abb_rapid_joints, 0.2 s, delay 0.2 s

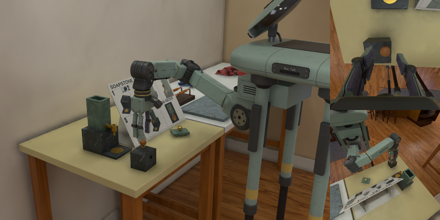R joints 9 106 -71 111 -68 101 -85, 498 326 140, 1 1 -100, 21 -98 0, 50. Torso joints 594. Base. Camera -508 1244 718, 65 -68 -34, -72 -69 0
MoveAbsJ [8.8,106.4,-71.1,111.4,-68.2,100.7,-84.6], vmax, fine, tool0;
g_MoveTo 49.9;
Set_torso [594.2];
Set_base [0.0,0.0,0.0];

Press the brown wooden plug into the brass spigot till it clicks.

MoveAbsJ [9.0,105.6,-71.7,111.8,-68.7,100.1,-84.7], vmax, fine, tool0;
Set_base [-0.2,-0.1,0.0];
